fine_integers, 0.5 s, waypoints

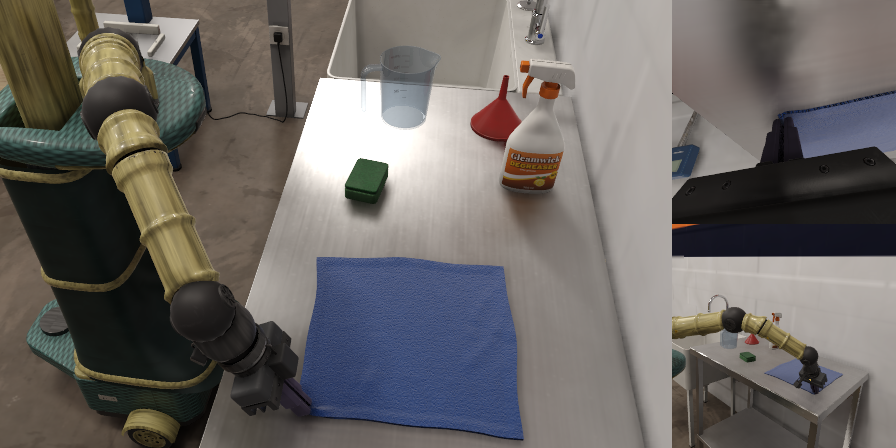R 526 -557 18, 50 3 -86, -5 100 0, 3. Camera 650 -1036 823, -11 72 -68, 99 15 0
52563,-55729,1816,-716,26145,194,323

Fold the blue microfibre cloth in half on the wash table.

53000,-52994,5254,-929,28485,-496,0
